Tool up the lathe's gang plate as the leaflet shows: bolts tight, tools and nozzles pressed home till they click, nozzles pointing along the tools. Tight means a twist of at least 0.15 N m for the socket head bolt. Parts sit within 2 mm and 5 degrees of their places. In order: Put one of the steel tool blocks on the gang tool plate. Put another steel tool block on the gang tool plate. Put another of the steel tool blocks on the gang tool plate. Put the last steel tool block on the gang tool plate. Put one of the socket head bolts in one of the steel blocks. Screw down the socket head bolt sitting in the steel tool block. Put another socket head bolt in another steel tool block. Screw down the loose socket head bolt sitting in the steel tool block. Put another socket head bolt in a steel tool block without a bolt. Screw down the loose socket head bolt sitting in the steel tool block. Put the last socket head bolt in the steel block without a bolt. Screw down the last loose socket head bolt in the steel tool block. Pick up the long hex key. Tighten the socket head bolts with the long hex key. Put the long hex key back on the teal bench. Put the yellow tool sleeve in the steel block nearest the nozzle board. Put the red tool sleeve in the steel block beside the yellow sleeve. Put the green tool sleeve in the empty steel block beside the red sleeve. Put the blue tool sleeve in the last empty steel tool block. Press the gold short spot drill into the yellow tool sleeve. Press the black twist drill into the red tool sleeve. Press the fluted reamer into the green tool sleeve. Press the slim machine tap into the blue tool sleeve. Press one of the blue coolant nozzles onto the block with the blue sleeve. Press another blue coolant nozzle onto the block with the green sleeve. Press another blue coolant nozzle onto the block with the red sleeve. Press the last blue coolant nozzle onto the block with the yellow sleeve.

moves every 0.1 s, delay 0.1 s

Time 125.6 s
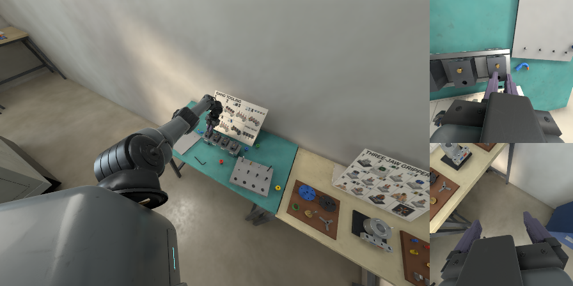C556 R608676182562579504520489403094e492653149 L488707420475597499428482567017e468614355 E576556

L501504500513450500500e495514491
L499504500513448501500e497514491
L499504501513448501500e497514490
L499504501513449500500
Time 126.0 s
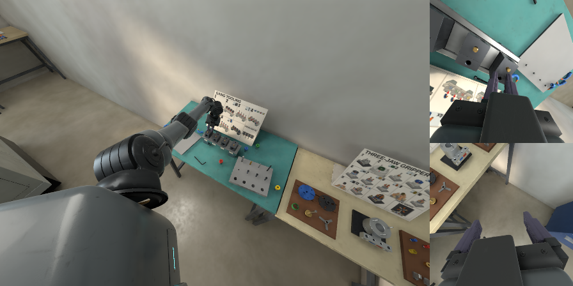C556 R609676182562579504520489403094e492653149 L489707419476597499403476502018e465619352 E576556

L498504501514449501500
L497504501514449502500
L496504502514448501500
L495503502513448501500
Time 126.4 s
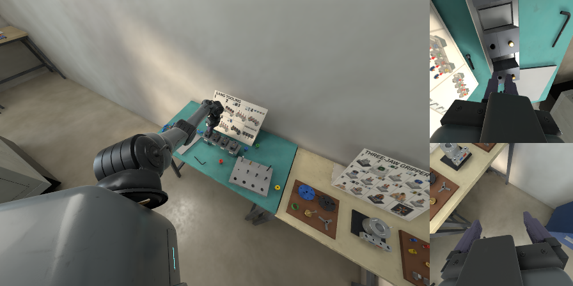C556 R609676182562579504520489403094e492653149 L490708419477597499430483431017e464625347 E576556

L495503501513448501500
L498503499513449502500
L499501499513450501500
L500502500513450501500
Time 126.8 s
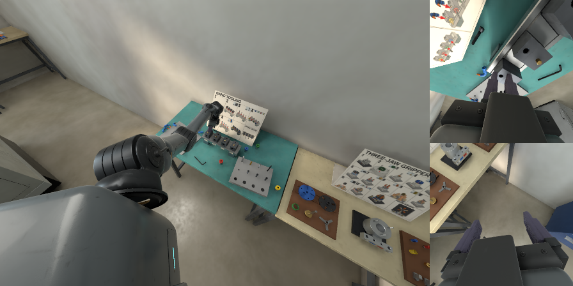C556 R608676182562579504520489403094e492653149 L488708419476597499499499400018e465631342 E576556

L500502500513450501500
L502503501513450500500
L503504501514451500500
L502504502514450500500
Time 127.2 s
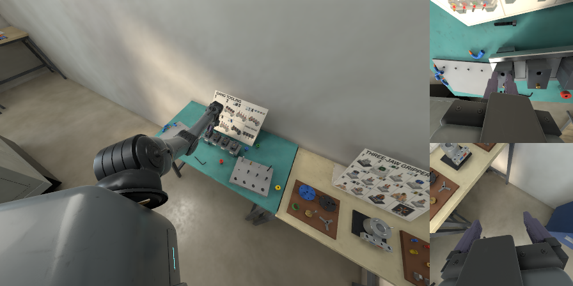C556 R608676182562579504520489403094e492653149 L488707419476597498568516428018e467633339 E576556

L501504502514450500500
L499504500513450501500
L499504500513450501500
L500503502514450501500
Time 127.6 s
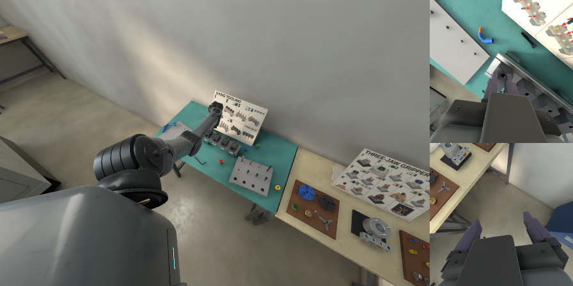C556 R608676182562579504520489403094e492653149 L488708419476597498597523498017e471632338 E576556

L499504501514450501500
L498504500513450501500
L498504500512450501500
L497504500512450501500
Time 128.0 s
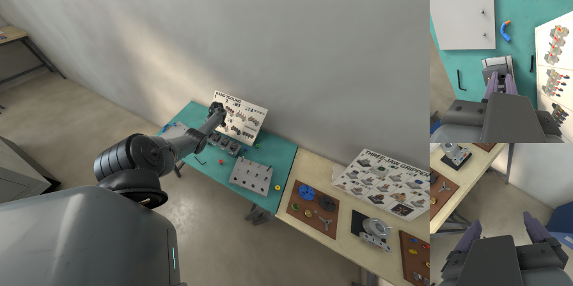C556 R609676182562579504520489403094e492653148 L489708419477597500570517569017e477629340 E576556

L496503500513450501500
L497503500513450501500
L499501499512450501500
L500502500511455501500
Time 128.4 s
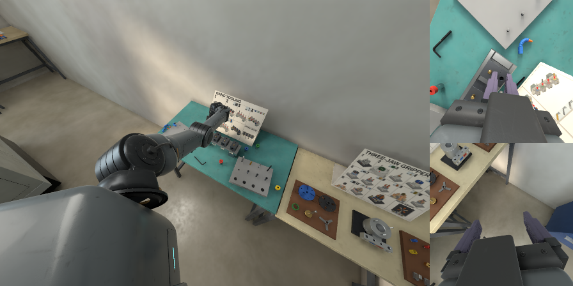C556 R608676182562579504520489403094e492653149 L488708419477597500501501600019e484622344 E576556

L501502499507472500500
L502503500
hold
hold
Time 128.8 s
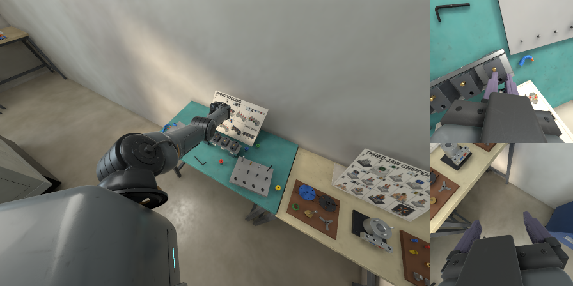C556 R608676182562579504520489403094e492653149 L488708419476597499459491591018e486617347 E576556

L503503501501500500482
hold
hold
hold
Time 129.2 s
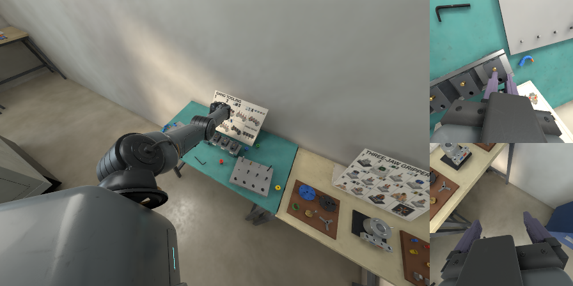C556 R608676182562579504520489403094e492653149 L488708419475597498458491590018e486616347 E576556

hold
hold
L500502507502504499500
L500502505497522499500
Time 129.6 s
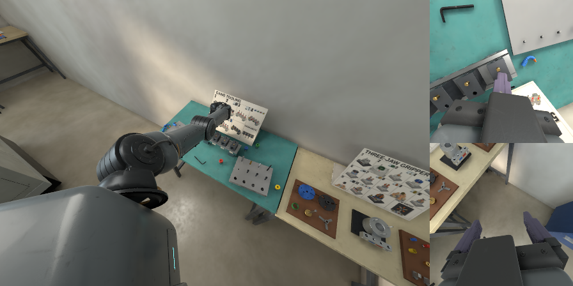C556 R609676182562579504520489403094e492653149 L488708418476597497459492591000e486616347 E576556

L500502503492541500500
L500502501489549500500
L500502499488551499500
L500502498488551499500e486521488
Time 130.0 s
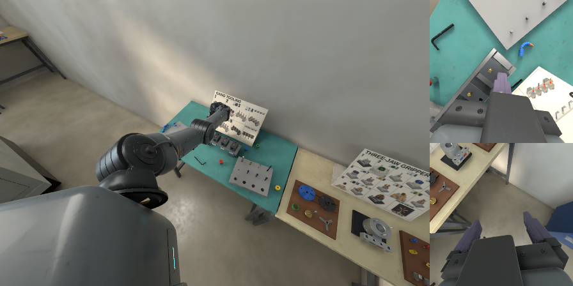C556 R609676182562579504520489403094e492653149 L488708420476597499509503600000e484620345 E576556

L500502498488551500500
L499502498487551501500
L499502498487550500500
L499502499487550500500
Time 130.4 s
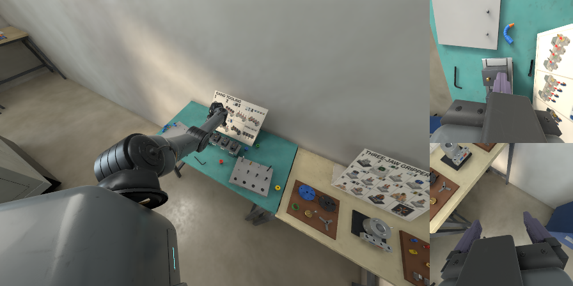C556 R609676182562579504520489403094e492653149 L489708420476597500576519562000e478628340 E576556

L500502499487550500500
L500502499488550500500
L499501499488550500500
L499501499487550500500
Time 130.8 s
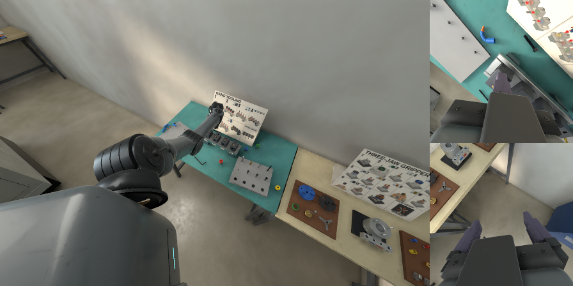C556 R609676182562579504520489403094e492653149 L489708420476597500596524487000e471632338 E576556

L500502499487550500500
L500502498487550500500
L500502497487550500500
L500502498487550500500
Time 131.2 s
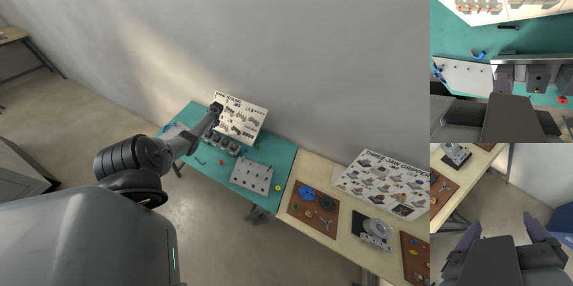C556 R609676182562579504520489403094e492653149 L488708420475597500558515420000e467633339 E576556

L500502498487550500500
L500502498487550500500
L500502499487550500500
L500502499487549500500
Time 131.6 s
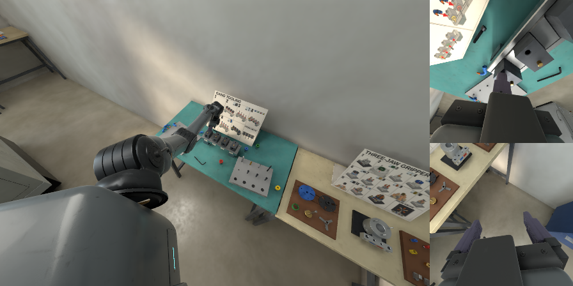C556 R609676182562579504520489403094e492653149 L488708420475597500484496401000e464631342 E576556

L500502498487550499500
L500502497487550500500
L500502497487550500500
L500502498487550500500
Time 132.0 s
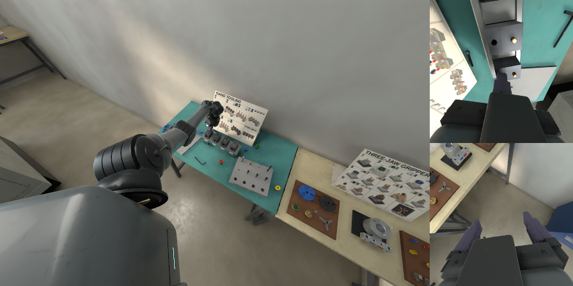C556 R608676182562579504520489403094e492653148 L488708420476597500420480443000e464625347 E576556

L500502499487550500500e504486510
L499502499487549500500
L499501499488549500500
L500501499487550500500
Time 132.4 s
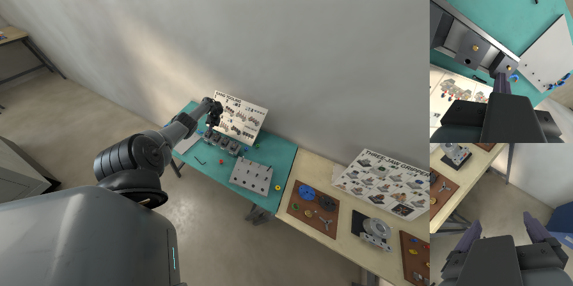C556 R609676182562579504520489403094e492653149 L488708420476597500405476518000e466618352 E576556

L501502498488547500518
L501502498493529500500
L500502497497510500500
hold
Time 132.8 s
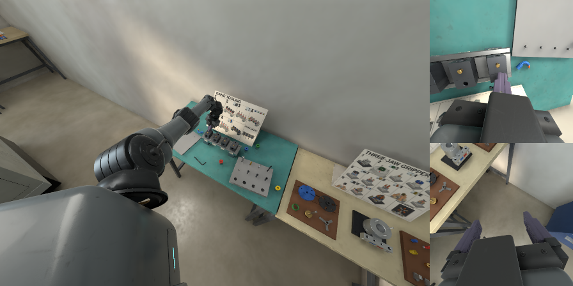C556 R609676182562579504520489403094e492653148 L488708420476597501435483574000e468614355 E576556

L502504496
hold
L502504496500498499500
L502504496502492499500
